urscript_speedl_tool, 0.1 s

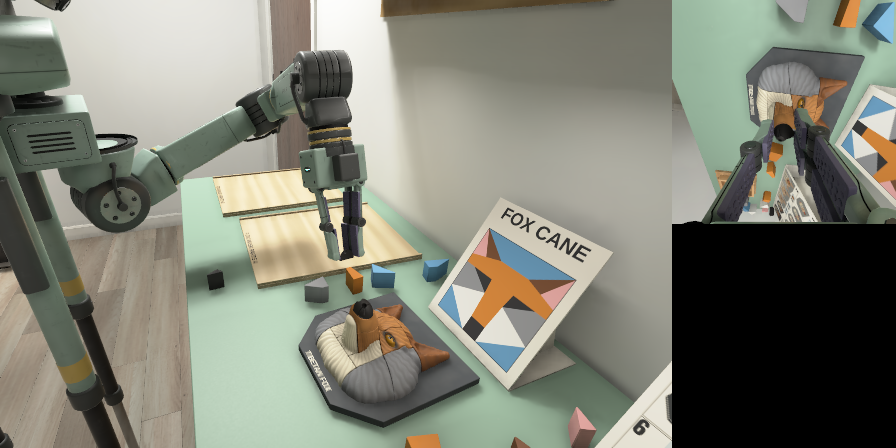R 16 284 493, 14 95 -28, 86 2 50, 22. Base. Camera 1311, 1 45 89, 100 -2 0

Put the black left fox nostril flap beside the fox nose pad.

speedl(in_tool([-0.092, -0.011, 0.105, -0.01, -0.06, -0.02]), a=5)
rq_move(215)
set_base([0.000, 0.000, 0.00])
